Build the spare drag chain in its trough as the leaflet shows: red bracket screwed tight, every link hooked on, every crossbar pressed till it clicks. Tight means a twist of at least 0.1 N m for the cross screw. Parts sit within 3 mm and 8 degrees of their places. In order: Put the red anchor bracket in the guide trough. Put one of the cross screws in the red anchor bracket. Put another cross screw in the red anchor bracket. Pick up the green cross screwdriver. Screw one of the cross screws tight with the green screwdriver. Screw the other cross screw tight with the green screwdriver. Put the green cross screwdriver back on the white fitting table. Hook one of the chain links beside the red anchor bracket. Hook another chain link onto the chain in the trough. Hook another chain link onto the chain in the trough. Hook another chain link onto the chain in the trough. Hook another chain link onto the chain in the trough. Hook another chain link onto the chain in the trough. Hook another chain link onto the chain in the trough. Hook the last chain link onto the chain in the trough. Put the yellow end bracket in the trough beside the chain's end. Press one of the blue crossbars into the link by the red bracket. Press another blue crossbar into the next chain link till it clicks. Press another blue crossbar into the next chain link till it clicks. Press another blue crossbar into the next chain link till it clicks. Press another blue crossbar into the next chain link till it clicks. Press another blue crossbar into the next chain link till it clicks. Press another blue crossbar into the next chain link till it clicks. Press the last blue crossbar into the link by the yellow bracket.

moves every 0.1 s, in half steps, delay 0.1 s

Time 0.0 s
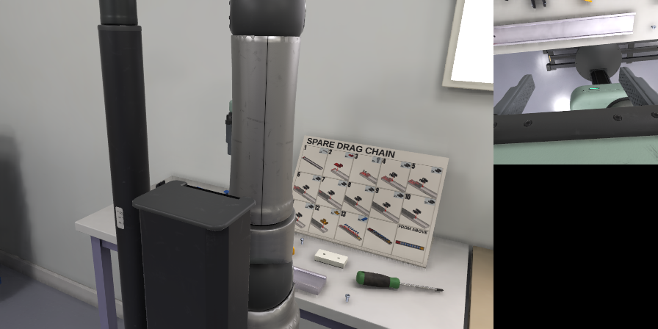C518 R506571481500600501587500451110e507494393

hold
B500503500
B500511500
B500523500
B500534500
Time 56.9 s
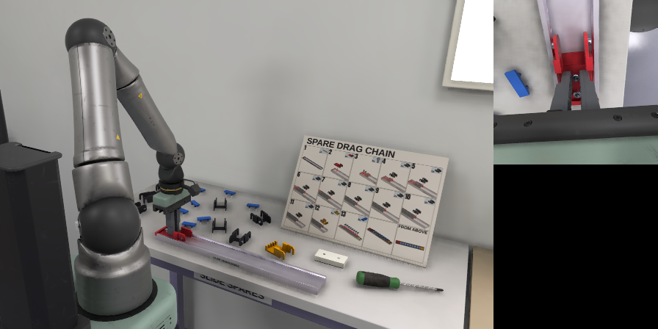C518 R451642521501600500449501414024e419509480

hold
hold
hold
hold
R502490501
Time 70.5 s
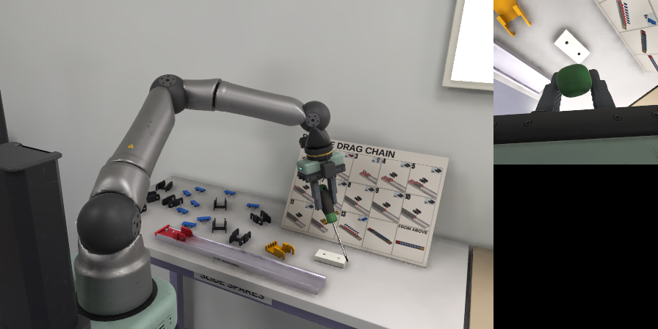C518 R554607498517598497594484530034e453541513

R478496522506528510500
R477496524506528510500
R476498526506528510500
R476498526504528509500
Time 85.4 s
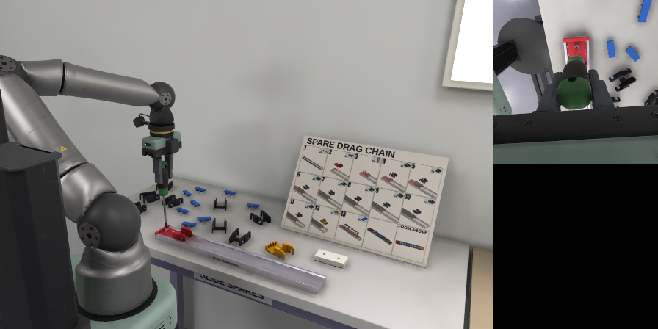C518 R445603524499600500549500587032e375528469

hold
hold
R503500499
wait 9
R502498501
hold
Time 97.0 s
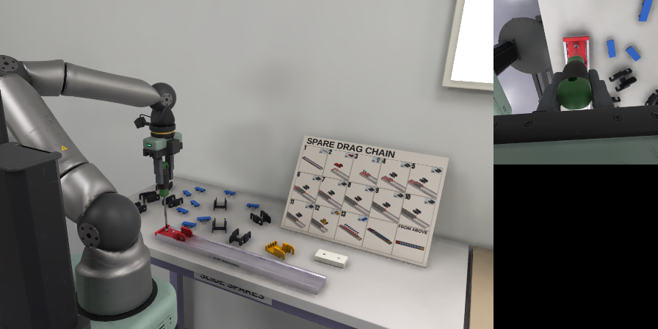C518 R446603524499600499549501587032e375528470

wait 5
R500498500
R500496500
R500494500
R500492500
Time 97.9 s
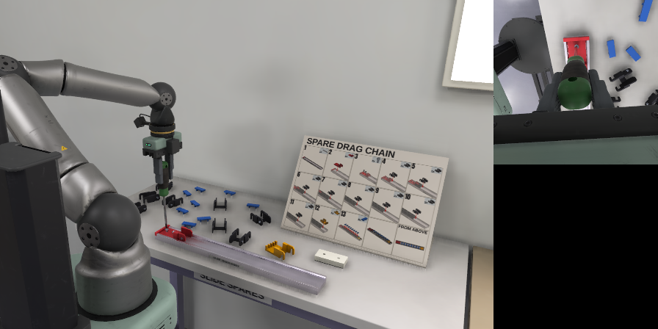C518 R446603524499600500549501587032e375528470

hold
hold
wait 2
R500498500500480500500
R500498500500446500500
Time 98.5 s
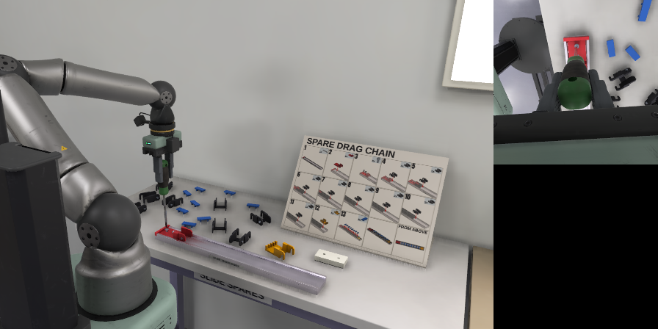C518 R446602524499600499547501588032e376527469

R500500500500424500500
R500500500500418500500
R500500500500418500500
R500498500500418500500
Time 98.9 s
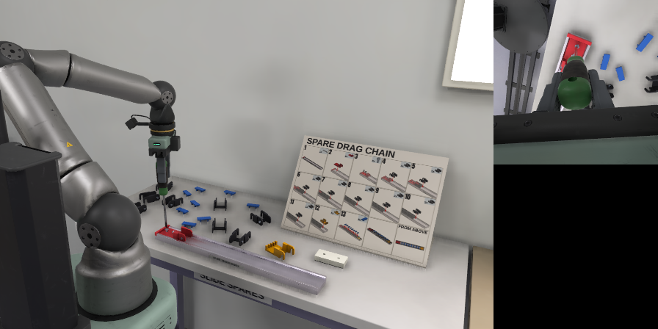C518 R446602524499600499492501600032e384517464

R499498502500416500500
R503498499502416501500
R501500498502418501500
R497500501500418500500e542470478
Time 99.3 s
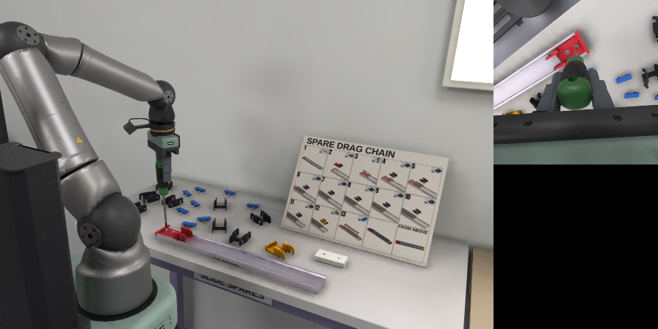C518 R446602524500600499434501575032e395508458

R497500501501418498500e523486488
R500500500500418500500e506496494
R501500498500418500500e501498498
R500500500500416500500e498500499
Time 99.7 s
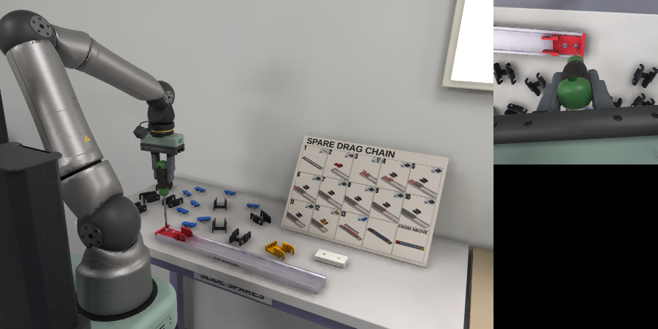C518 R445602524501600499402501521032e398506456

R498498499500416500500e498500499
R499498502500418500500e501500498
R499500502500418500500e503498499
R500500500500416500500e503498499
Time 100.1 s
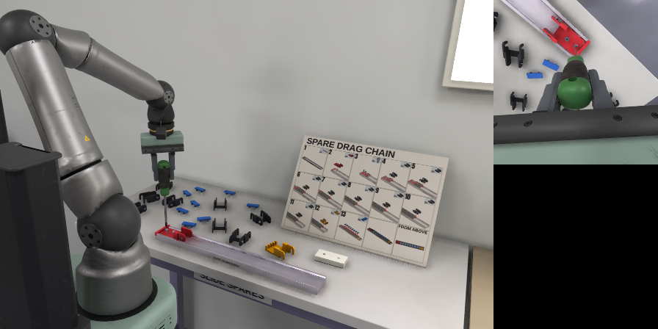C518 R445602524501600500413501451032e398506456

R500500500500416500500e503498499
R500500500500416500500e509496496
R500500500500436500500e505498498
R500498500500470500500
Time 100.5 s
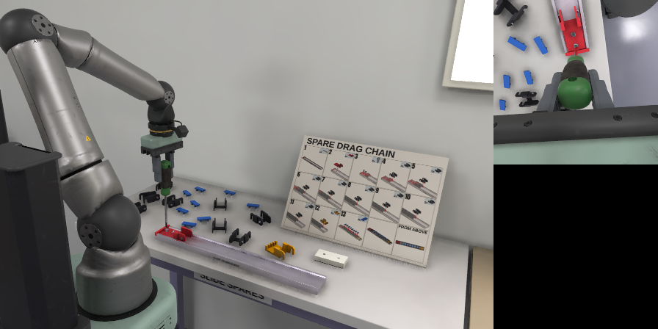C518 R445602524501600501454501411032e399505455

hold
R500500500
hold
hold
hold
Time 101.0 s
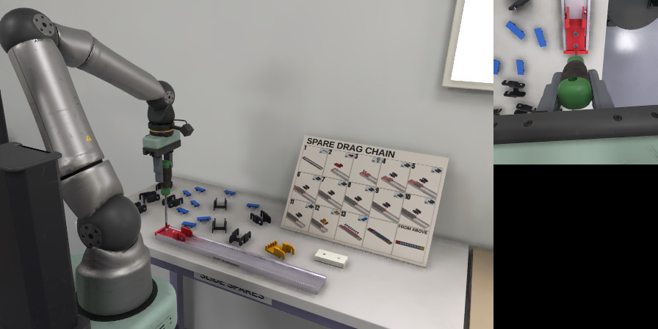C518 R445602524501600501457501410032e399505455

hold
hold
hold
R503500499
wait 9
R499500502
hold
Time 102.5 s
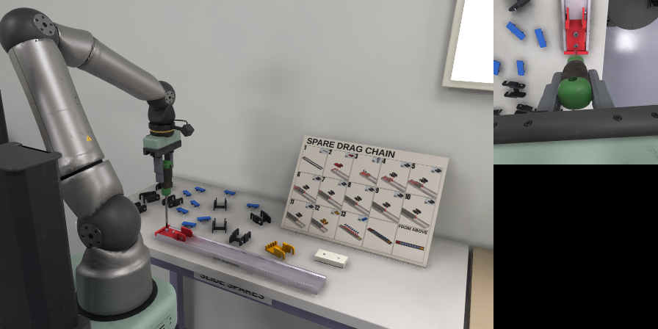C518 R445602524501600501457501410032e399505456

hold
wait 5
R500502500
R501504498
R501504498
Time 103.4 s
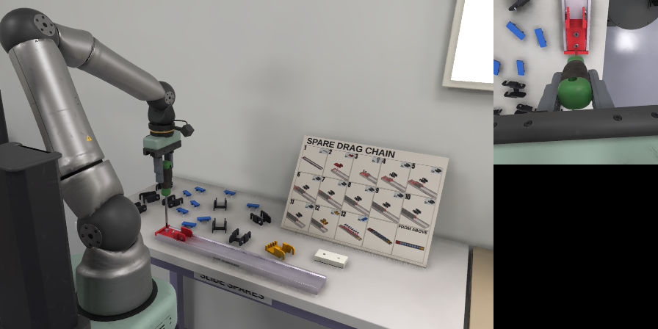C518 R445603524501600501457501410032e399505456

R498504499
hold
R500504500
hold
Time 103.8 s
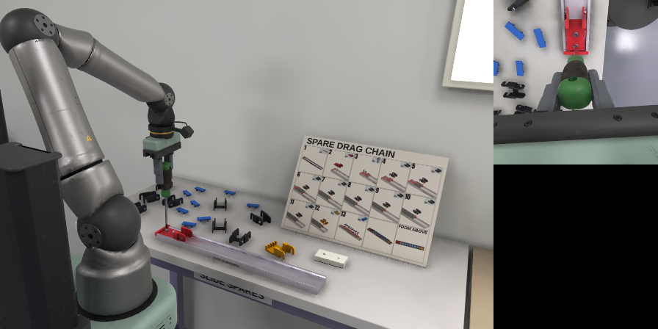C518 R445604524501600501457501410032e399506456

R500504500
R500504500
R502504501
R500504500
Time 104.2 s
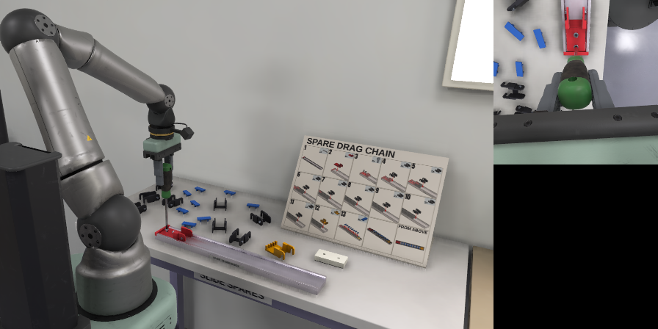C518 R445604524501600501457501410032e399506457

hold
hold
hold
hold
R500500500
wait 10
R500502500
hold
hold
R500502500500504500500
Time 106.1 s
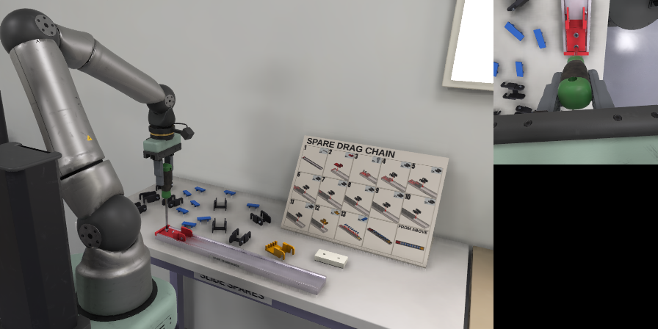C518 R445604524501600501457501410032e399506457

R500504500500510500500
R500504500500514500500
R500502500500516500500
R500502500500516500500
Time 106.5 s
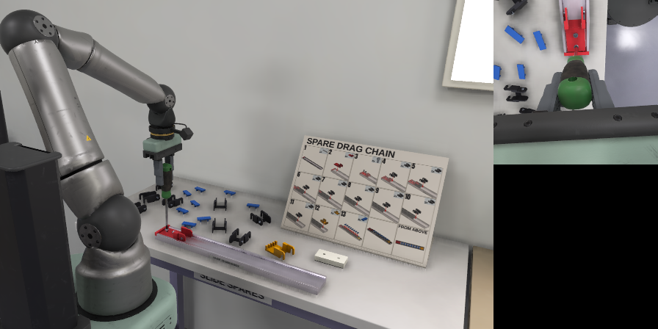C518 R445604524501600501450501413032e398507457

R500502500500516500500
R500502500500516500500
R500504500500516500500
R500502500500516500500
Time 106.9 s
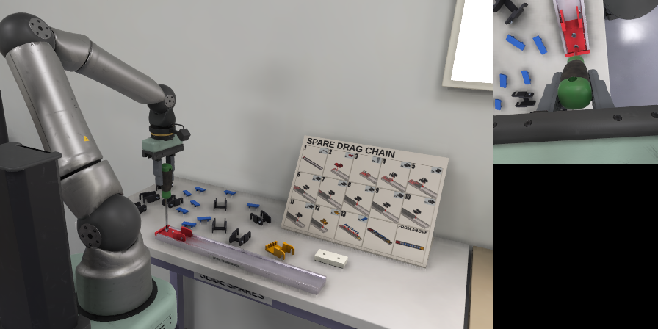C518 R445604524501600501440501420032e395508458

R500502500500516500500
R500502500500516500500
R500502500500516500500
R498502499501516498500
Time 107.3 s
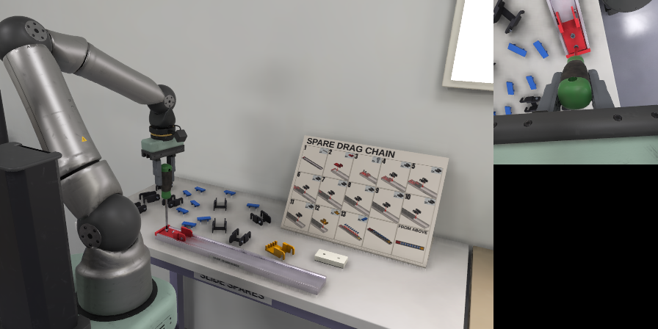C518 R445604524501600501429501429032e393509459

R498502499501516498500
R499504502498516499500
R501504503497516501500
R500502500500516500500
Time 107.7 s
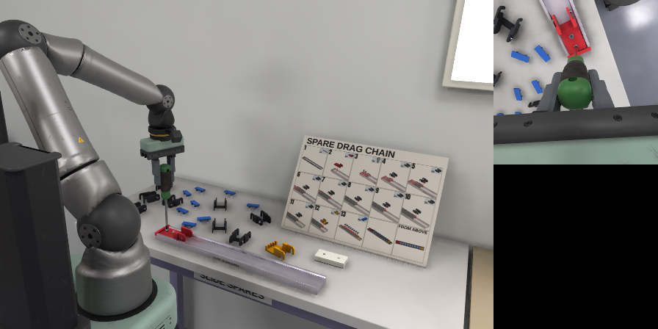C518 R445604524501600500422501437032e391511461

R498502499501516498500
R500502500500516500500
R500504500500516500500
R500500500500494500500
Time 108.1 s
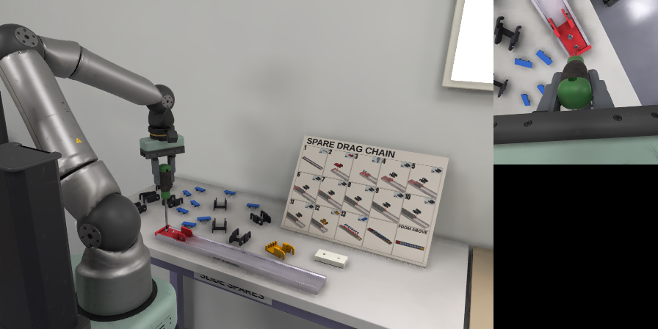C518 R445604524501600500415501447032e388513461

hold
hold
hold
hold
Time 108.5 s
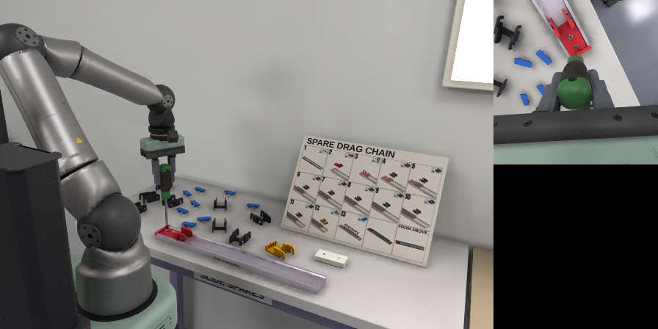C518 R445604524501600500417501444032e389512461

hold
R500502500
hold
R500504500
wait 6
R500502500
hold
R500504500
R500506500
hold
hold
R500506500500508500500
R500506500500522500500
R500506500500532500500
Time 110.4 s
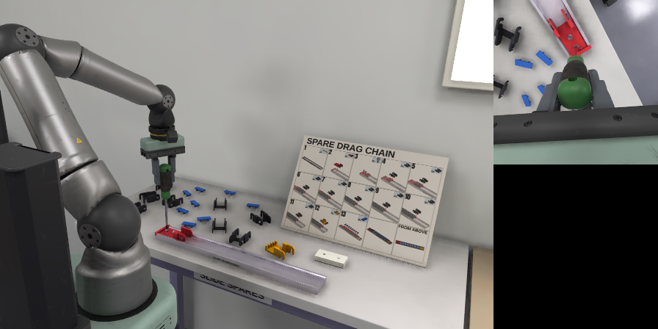C518 R445604524501600500412501453032e388513462

R498506499501536498500
R498506499501538498500
R500506500500536500500
R500506500500536500500
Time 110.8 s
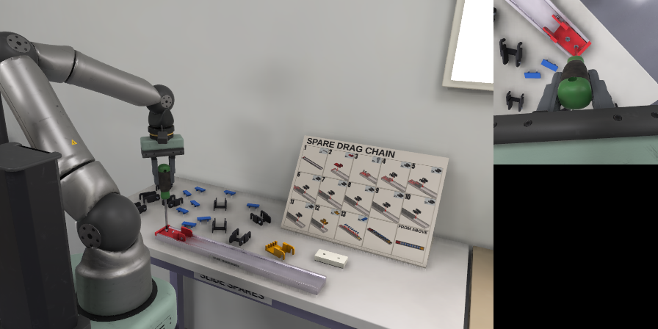C518 R445604524501600500402501479032e384517464

R500506500500536500500
R500508500500536500500
R500506500500538500500
R500506500500538500500
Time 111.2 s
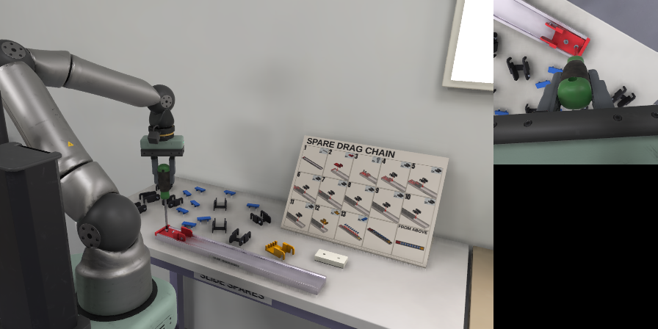C518 R445604524501600500400501503032e380521466

R500506500500536500500
R500506500500536500500
R500506500500536500500
R500506500500536500500
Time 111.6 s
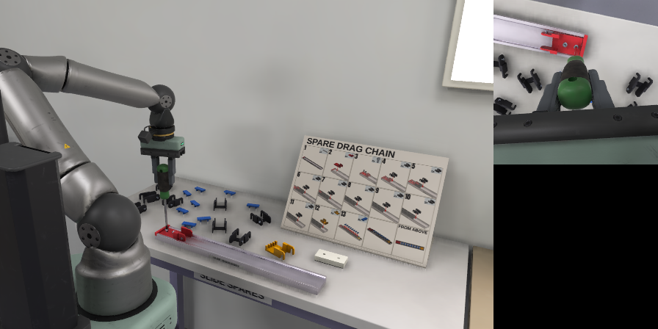C518 R446604524501600500406501533032e377525468

R500506500500536500500
R498508503498536499500
R500506500500538500500
R500506500500538500500
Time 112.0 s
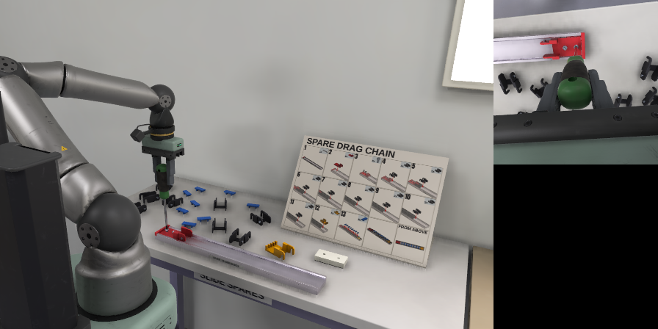C518 R446604524501600499416501555032e374530471

R500506500500536500500
R500506500500536500500
R500508500500536500500
R500508500500536500500
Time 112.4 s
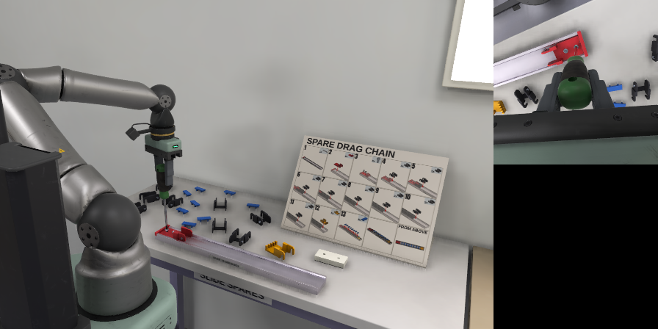C518 R446604524500600499434501575032e372533473

R500506500500536500500
R497506498501536498500
R500506500500538500500
R500506500500538500500
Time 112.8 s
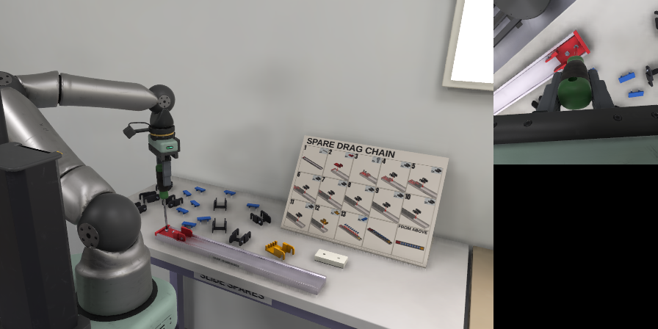C518 R446604524500600499457501590032e370538475

R500508500500536500500
R500506500500536500500
R500506500500536500500
R500506500500536500500
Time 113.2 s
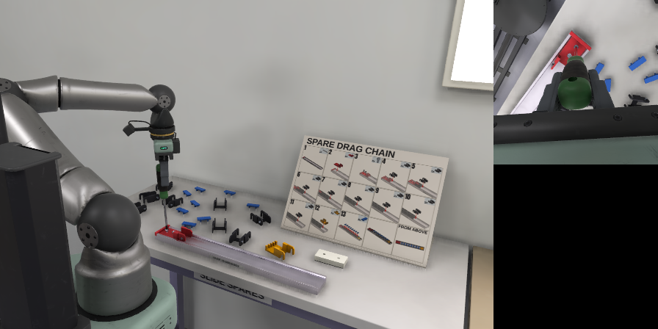C518 R446604524500600499483501599032e368541477

R500508500500536500500
R500508500500536500500
R500506500500538500500
R500506500500538500500
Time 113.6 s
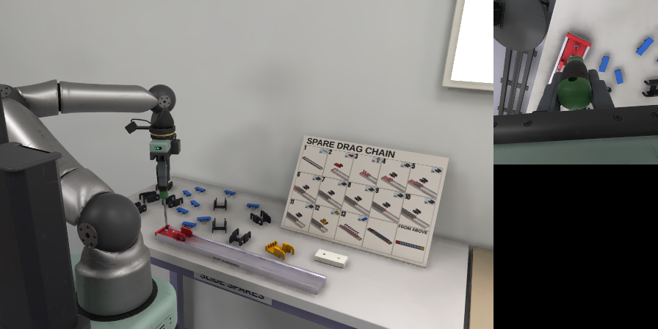C518 R446604524499600500514501599032e367545479

R498506499500536500500
R498508499500536500500
R498506499500536500500
R502506501499536502500
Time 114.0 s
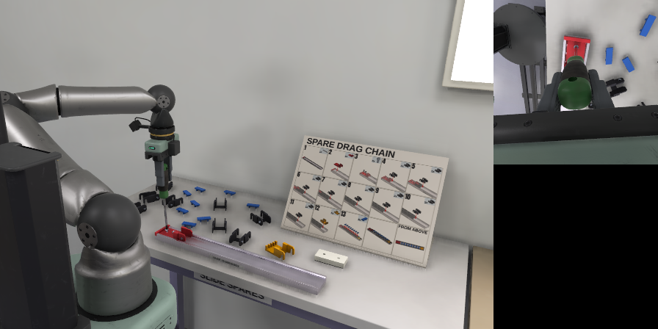C518 R446604524500600500537500593032e366549480

R502508501499536502500
R498506499500538500500
R498506503498538499500
R496506503498536499500
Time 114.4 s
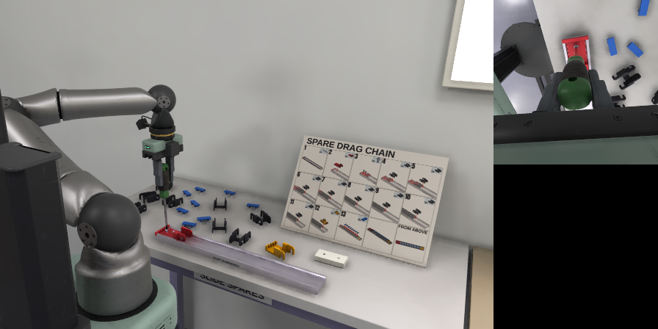C518 R446605524499600500561501579032e365553483

R498508499500536500500
R501508498502536501500
R503506499501536503500
R502506501499536502500
